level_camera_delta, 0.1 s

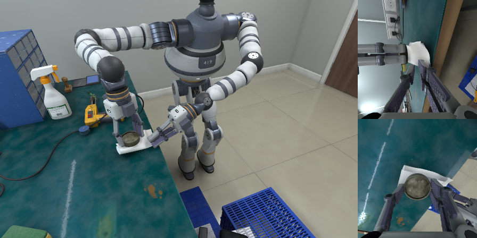R -179 423 490, 4 100 -4, 66 0 75, 60. L -105 457 510, -80 34 -50, 29 94 18, 13. Camera 480, -2 59 81, 100 4 0

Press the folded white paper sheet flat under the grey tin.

R496514503500500500490 L500500500500500500500
